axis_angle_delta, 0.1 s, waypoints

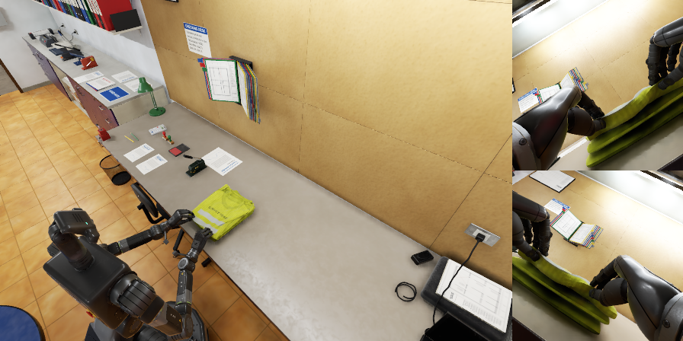R 522 -74 76, 90 6 -42, 42 3 91, 1, tips 16 36 126, 22 52 126, 4 53 126, -12 48 122, -28 49 109. L 563 70 77, 78 -46 -42, -37 22 -91, 3, tips 14 -34 126, 20 -51 126, 4 -52 126, -13 -49 123, -28 -49 109. Base. Camera -72 -828 1359, 62 40 -68, 50 -87 -6

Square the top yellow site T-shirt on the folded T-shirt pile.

right position: 0.4 -0.2 -0.1; rotation: 0.37 0.93 -0.01 0.3; gripper: 0.0; thumb: 0.0 2.3 -0.9; index: -0.2 -1.2 -0.5; middle: 0.1 -0.6 -0.3; ring: 0.0 0.0 0.0; little: 0.0 0.0 0.0
left position: 0.6 -0.2 -0.1; rotation: 0.20 0.96 0.17 0.2; gripper: 0.0; thumb: 0.3 -2.6 -0.9; index: 0.0 1.2 -0.5; middle: 0.0 0.5 -0.3; ring: 0.1 0.3 -0.1; little: 0.0 -0.1 0.0
base: 0.0 0.0 0.0
